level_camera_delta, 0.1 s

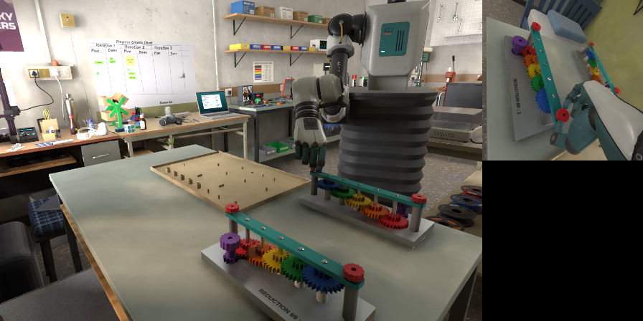R 184 254 707, -1 100 0, -4 0 -100, 15, tips 19 26 107, 18 68 108, 6 44 71, -10 41 63, -21 40 57. Base. Camera 1160, -1 30 95, 100 3 0

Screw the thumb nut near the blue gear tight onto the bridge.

R500500500500500500498t487502500i512497500m500500500r500500500l500500500 B500500500
